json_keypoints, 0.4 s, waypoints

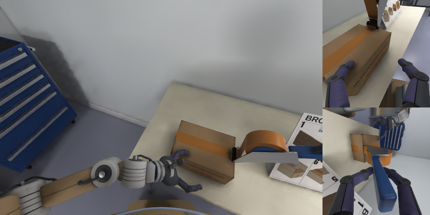R 250 -443 272, 40 80 -46, 16 43 89, 15, tips 0 -13 144, 0 19 148. L 258 -116 114, 21 -80 -56, -97 -23 -4, 106, tips 0 61 146, 0 -61 147. Base. Head 0 50. Camera 90 -3 665, 64 0 -77, 0 -100 0
{"right": {"points": [202.2, -538.2, 327.1, 246.8, -450.1, 256.7, 252.6, -435.1, 288.0], "thumb": [0.0, -12.9, 143.5], "index": [0.0, 18.9, 147.6]}, "left": {"points": [232.6, -19.4, 180.9, 196.7, -129.9, 111.0, 319.5, -101.1, 116.3], "thumb": [0.0, 61.5, 145.8], "index": [0.0, -61.4, 146.6]}, "base": [0.0, 0.0, 0.000], "head": [-0.001, 0.871]}

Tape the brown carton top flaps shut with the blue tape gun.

{"right": {"points": [193.6, -559.6, 311.1, 240.3, -466.7, 250.3, 243.5, -458.6, 268.5], "thumb": [0.0, 8.0, 132.9], "index": [0.0, -15.8, 129.9]}, "left": {"points": [235.1, -19.2, 173.4, 197.9, -128.8, 104.2, 317.4, -100.8, 104.7], "thumb": [0.0, 61.9, 145.8], "index": [0.0, -57.6, 147.4]}}
